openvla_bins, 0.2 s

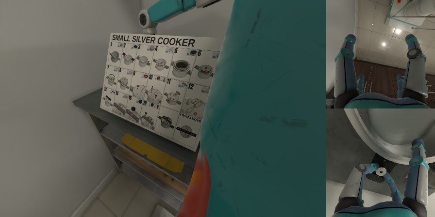R -65 -238 629, 1 79 62, -77 40 -50, 17, tips 0 -14 123, 84 0 118, 0 16 122, -85 0 117. L -343 241 -106, 0 79 61, 87 -31 40, 126, tips 0 73 123, 73 0 123, 0 -73 123, -73 0 123. Base. Head -60 38. Camera 292, 0 -79 -62

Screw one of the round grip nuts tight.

128 128 128 128 128 128 4 128 125 130 128 128 128 128 131 131 130 128 129 128 128 128 128 128 128 255 128 128 128 128 128 128 128 128 128 128 128 128 128 128 128 128 128
